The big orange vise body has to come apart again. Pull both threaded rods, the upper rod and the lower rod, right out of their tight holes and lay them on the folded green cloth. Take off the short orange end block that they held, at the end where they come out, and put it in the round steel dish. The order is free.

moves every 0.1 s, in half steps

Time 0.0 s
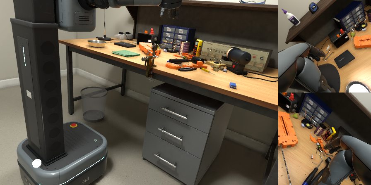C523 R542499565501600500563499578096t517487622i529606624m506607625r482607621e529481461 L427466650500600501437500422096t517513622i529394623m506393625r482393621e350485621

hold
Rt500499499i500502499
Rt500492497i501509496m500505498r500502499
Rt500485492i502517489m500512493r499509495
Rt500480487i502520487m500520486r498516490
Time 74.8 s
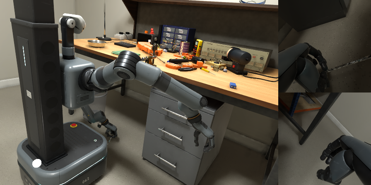C523 R590639442500600500589500455024t517527623i525567624m506567625r486567621e494548431 L468745589501600499401501484000t517463607i524447609m506455564r486457557e379639602

L469482535502464499500
L471482534500466500500
L476486528500472500500
L485492516500482500500
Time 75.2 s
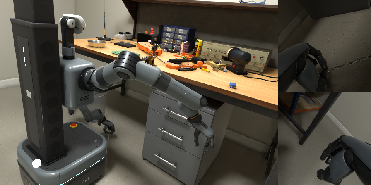C523 R590639442500600500589500455024t517527623i525567624m506567625r486567621e493548431 L462741596502600499408501460000t517463607i524447609m506455564r486457557e371637604

hold
hold
hold
L482490503499490506500
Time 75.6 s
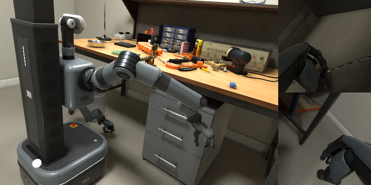C523 R590639442500600500589500455024t517527623i525567624m506567625r486567621e493548431 L461741597502600499410501457000t517463607i524447609m506455564r486457557e370637604

L462478509497478510500
L448472511495470514500
L446472511495466516500
L444470509495466516500e476474518
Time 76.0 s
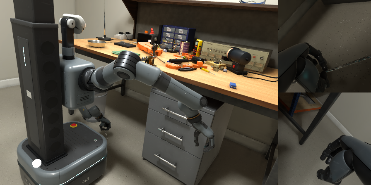C523 R590639442500600500589500455024t517527623i525567624m506567625r486567621e493548431 L451736599493600495421492440000t517463607i524447609m506455564r486457557e364633607

L443470510495466516500e475472516
L442470513495466516500e472476513
L444472515494466515500e473478510
L444474515495466514500e473476510
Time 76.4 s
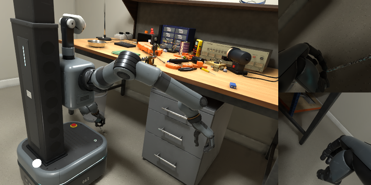C523 R590639442500600500589500455024t517527623i525567624m506567625r486567621e493548431 L438729601484598488440481423000t517462607i524447609m506455564r486457557e358627610

L440474517495468514500
L428470524496470511500
L416466528495472506500
L407466532495472504500
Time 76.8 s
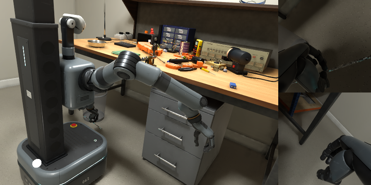C523 R590639442500600500589500455024t517527623i525567624m506567625r486567621e493548431 L422723605481596480461474412000t517462607i524447609m506455564r486457557e347620611

L402468536495470504500e434436499
L400468537494470505500
L402468536494470505500
L402468536495470504500
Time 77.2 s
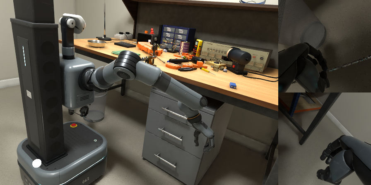C523 R590639442500600500589500455024t517527623i525567624m506567625r486567621e494548431 L401716613484595472482469406000t517462607i524447609m506455564r486457557e333605610

L402468536495470504500
L400466540495470504500t502497499i500505496
L400466537495470504500
L400466537495472504500
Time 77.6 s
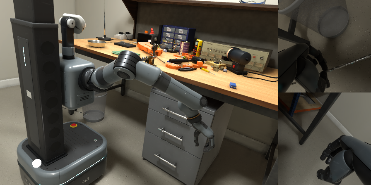C523 R590639442500600500589500455024t517527623i525567624m506567625r486567621e494548431 L379709621489593465505466406000t517463607i524447609m506455564r486457557e323589605

L401468534492472503500
L402464536492472503500
L402460533492476503500
L406454525488488504500
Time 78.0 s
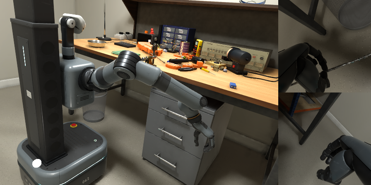C523 R590639442500600500589500455024t517527623i525567624m506567625r486567621e494548431 L358701628495591458524461411000t517463607i524447609m506455564r486457557e319574599

L413454517484500505500
L434462512485504504500
L458474507488502501500
L478484504
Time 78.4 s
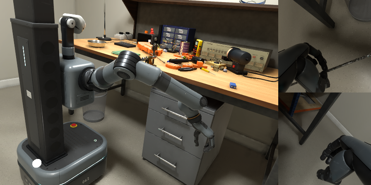C523 R590639442500600500589500455024t517527623i525567624m506567625r486567621e494548431 L343693630494586449525452416000t517463607i524447609m506455564r486457557e318564595

L492494503
hold
hold
hold
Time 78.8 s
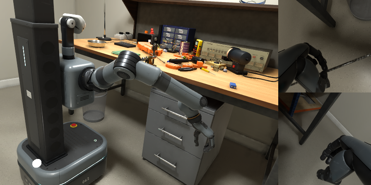C523 R590639442500600500589500455024t517527623i525567624m506567625r486567621e494548431 L342692630493585448525451416000t517463607i524447609m506455564r486457557e318564595

R500496500 L500496500
R500490500e500492500 L500490500e499492498
R500484500e500484500 L500484500e499484498
R500478500e500476500 L500478500e500478500
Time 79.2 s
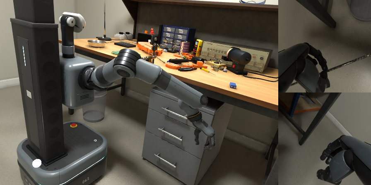C523 R590636442500600500589500455024t517527623i525567624m506567625r486567621e493546431 L342690630493585448525451416000t517463607i524447609m506455564r486457557e318562594

R500472500e500472500 L499472498e500472500
R500466500e500464500 L501464502e500466500
R500460500e500460500 L500460500e500460500
R500454500e497458500 L500454500e499456498
